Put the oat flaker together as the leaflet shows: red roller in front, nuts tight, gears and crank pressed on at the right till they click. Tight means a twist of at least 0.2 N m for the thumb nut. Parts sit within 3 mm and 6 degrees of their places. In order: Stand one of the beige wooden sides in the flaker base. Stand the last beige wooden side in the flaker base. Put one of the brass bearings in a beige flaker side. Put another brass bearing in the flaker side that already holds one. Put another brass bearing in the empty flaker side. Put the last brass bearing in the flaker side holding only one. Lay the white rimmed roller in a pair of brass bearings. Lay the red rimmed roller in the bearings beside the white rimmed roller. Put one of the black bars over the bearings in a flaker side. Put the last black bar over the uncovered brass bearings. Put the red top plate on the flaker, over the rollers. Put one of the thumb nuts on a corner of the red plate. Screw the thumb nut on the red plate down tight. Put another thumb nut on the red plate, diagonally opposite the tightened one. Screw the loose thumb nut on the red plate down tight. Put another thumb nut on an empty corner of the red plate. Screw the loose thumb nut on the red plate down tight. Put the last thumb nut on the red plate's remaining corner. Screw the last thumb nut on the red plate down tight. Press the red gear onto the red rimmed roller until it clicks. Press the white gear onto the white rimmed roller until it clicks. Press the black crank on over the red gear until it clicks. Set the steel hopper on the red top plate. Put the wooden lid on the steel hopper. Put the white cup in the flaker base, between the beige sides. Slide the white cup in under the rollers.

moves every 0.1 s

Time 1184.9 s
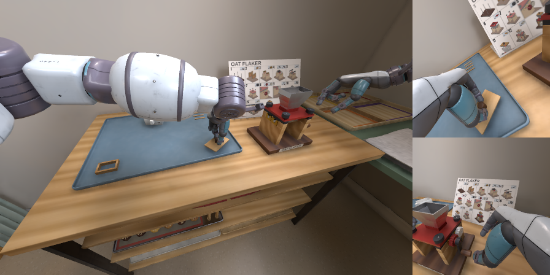C539 R626567384448584487470495595026t521526653i522590655m509554593e668544256 L511595364500600500528500404007t522462652i524424653m509446583e407522314

Li500499501m500499497
Lt499503501i499496501m500499499
Lt500505501i499494501m500500509
Lt500505501i499494501
Lt500501501i500499501
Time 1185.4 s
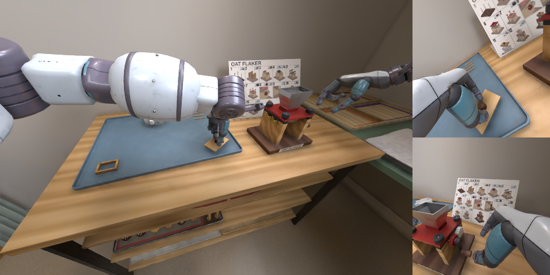C539 R626567384448584487470495595026t521526653i522590655m509554593e668544256 L511595364500600500528500404015t521467653i523417655m509446590e407522314

L499500500
L498500500t500497500i500502500m499499503
Lt500494500i500505500
Lt500494500i501506500
Li501506500
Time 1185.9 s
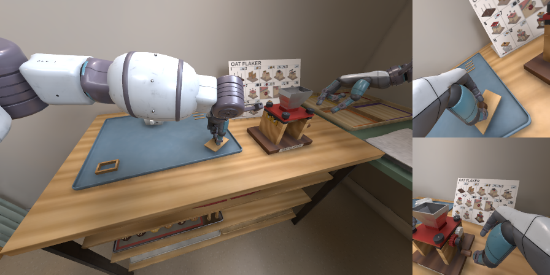C539 R626567384448584487470495595026t521526653i522590655m509554593e668545256 L510595364500600500528500404007t522461654i524422655m508445593e406522314

Lt500501500i501507500
Lt500499500i500502500
Lt500494498i500505498m500500499
Lt501489497i501508497m501501496
Lt501486496i502511496
Lt501488497m500500496
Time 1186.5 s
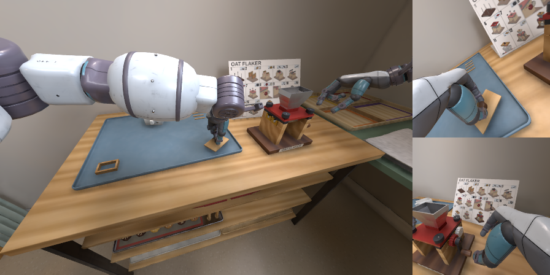C539 R626567384448584487470495595026t521526653i522590655m509554593e668544256 L510595364500600500528500404004t521460653i524425655m509446590e406522314

Li502512497m500500496
Lt501492498i501508498m500500496
Lt501495499i501505499m500500496
Lm500500496
Lm500500496
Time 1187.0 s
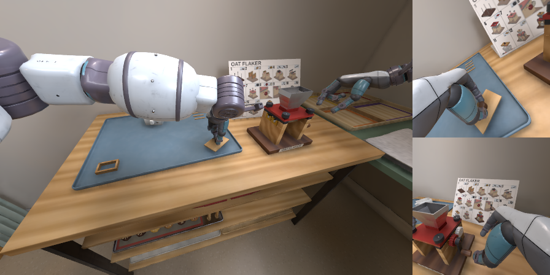C539 R626567384448584487470495595026t521526653i522590655m509554593e668544256 L510595364500600500528500404005t522460653i524425655m509446584e406522314

Lm500499497
hold
hold
L500499500
L499497500
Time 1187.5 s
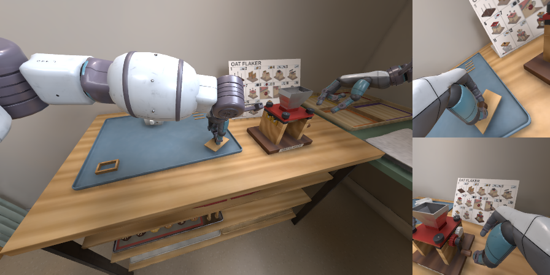C539 R626567384448584487470495595026t521526653i522590655m509554593e668544256 L510595364500600500528500404005t522460653i524425655m509445581e406522314

L499494500
L500492500
L500490500
L500488500
L501488500
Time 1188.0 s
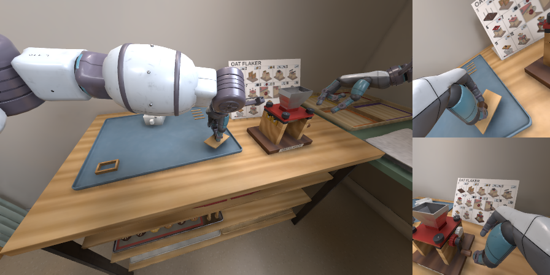C539 R626567384448584487470495595026t521526653i522590655m509554593e668544256 L510590364500600500528500404005t522460653i524425655m509445581e406520313

L501488500
L501488499
L501487500
L501489500e500491498
L500491500
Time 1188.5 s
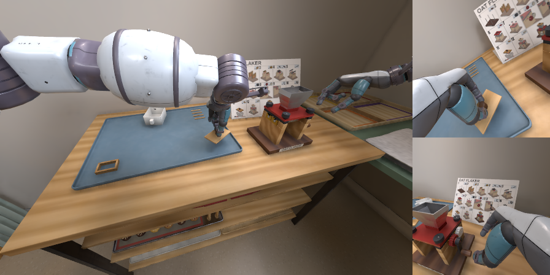C539 R626567384448584487470495595026t521526653i522590655m509554593e668544256 L511583364500600500528500404005t522460653i524425655m509445581e406517313

L500494499
L500496500
L500498500
hold
L500500500
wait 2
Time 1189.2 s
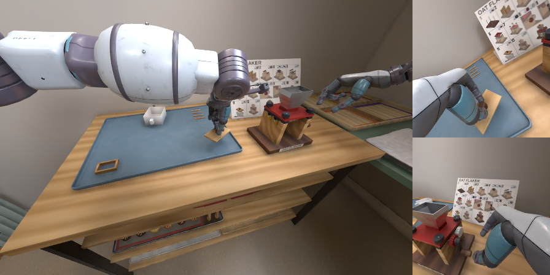C539 R626567384448584487470495595026t521526653i522590655m509554593e668544256 L511582364500600500528500404005t522460653i524425655m509445581e406515312

L499497500500501500500
L499493500
L500488500500502500500
L501484501500503500500
L502479501500504500500
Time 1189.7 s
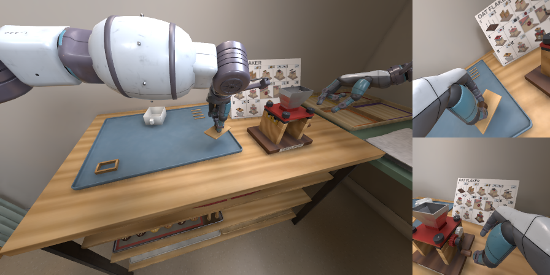C539 R626567384448584487470495595026t521526653i522590655m509554593e668544256 L511577364500600500526500403005t522460653i524425655m509445581e405514311

L503476501500504500500e499487496
L505475501500504500500
L506475502501504499500
L506478502500504500500
L506478502500504500500e502488497
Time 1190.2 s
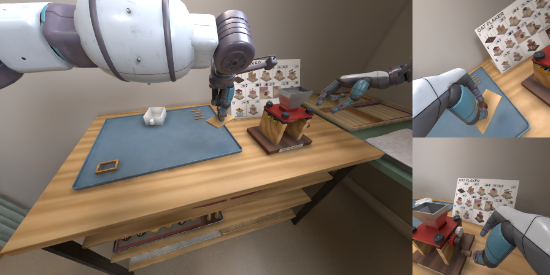C539 R626567384448584487470495595026t521526653i522590655m509554593e668545256 L513566365500600500518500402005t522460653i524425655m509445581e405509310

L508478501500505500500
L509478500500505500500
L509479501500504500500
L509480502500504499500
L510481501500505499500e505491498
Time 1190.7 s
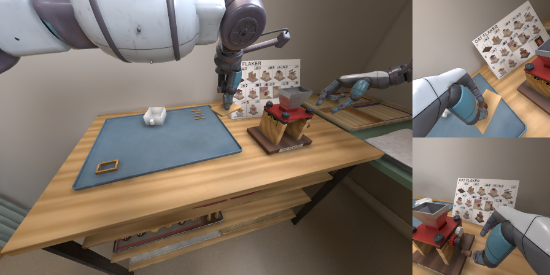C539 R626567384448584487470495595026t521526653i522590655m509554593e668545256 L518554365501600500510500401005t522460653i524425655m509445581e408504309

L510482501501505500500
L513483502501505500500
L516483503500505500500
L518483503500506500500
L518482503500506500500
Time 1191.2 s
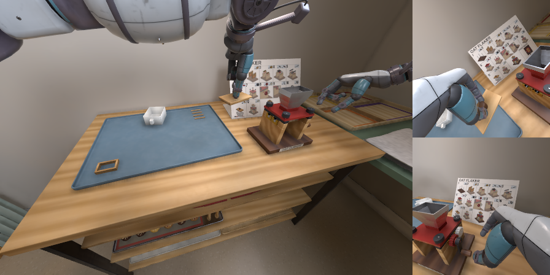C539 R626566384448584487470495595026t521526653i522590655m509554593e668544256 L525544366500600500500500400005t522460653i524425655m509445581e413499310

L519483503500505499500
L521484503501505499500e516492502
L522485503501505500500
L523485504501506500500
L523489504500506500500
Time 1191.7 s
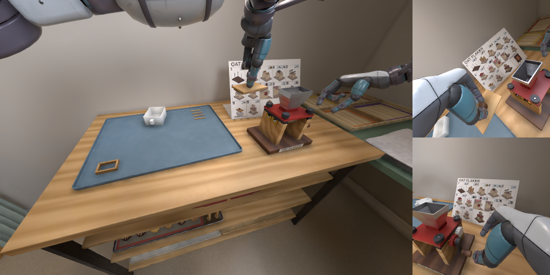C539 R626567384448584487470495595026t521526653i522590655m509554593e668545257 L536536368500600501490501400005t522460653i524425655m509445581e422497311

L522491505500505499500
L522493505500505499500e518497503
L521495504501505500500
L522497503501504500500t502494498i500505498m500500501
L523500505501504499500
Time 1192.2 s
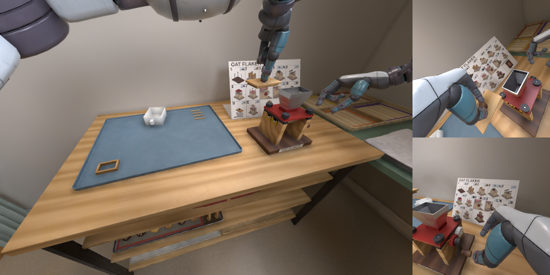C539 R626567385448584487470495595026t521526653i522590655m509554593e668545257 L548534371500600501481501402005t522460653i524425655m509445581e432496313

L523501506500503499500
L521501507500502500500
L522500507500502500500e522499501
L524500507501502500500
L524501505501502500500i501506499
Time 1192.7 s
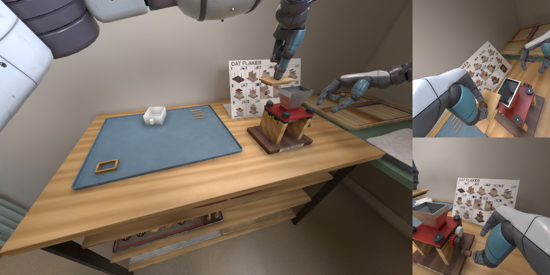C539 R626567384448584487470496595026t521526653i522590655m509554593e668544256 L560533374500600501477501403005t523460653i524425655m509445582e444497315

L524501504501503499500t500494499m500500499
L522501505
L522501505500502500500
L523503504e523500500
L522505503501501500500
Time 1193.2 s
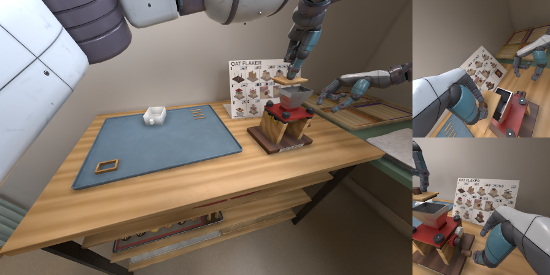C539 R626567384448584487470496595026t521526653i522590655m509554593e668544256 L572534377500600500473500404005t522460653i524425655m509445581e456499315

L519505502i501507498
L515507502t500493498m500500499
L511504502m500500498
L507503502i501507498
hold
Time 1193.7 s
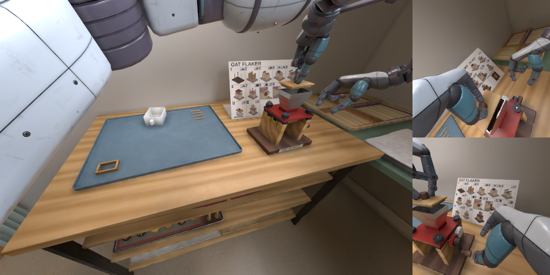C539 R626568385448584487470496595026t521526653i522590655m509554593e668545256 L580538378501600501473501404005t522460653i524425655m509445579e463501316

hold
hold
hold
L501500499
L501501498500501500500
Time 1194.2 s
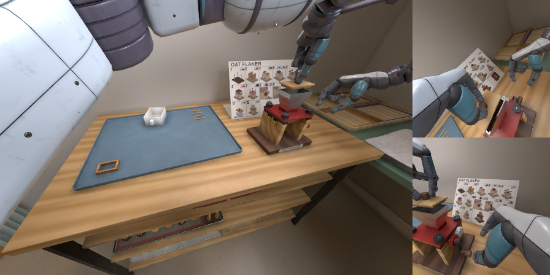C539 R626568385448584487470495595026t521526653i522590655m509554593e668545256 L580538378501600502473502404005t522460653i524425655m509445579e463501316

L501502498500502500500
L500504498500502500500
L500504498501502500500
L501504498501502499500
L502503499
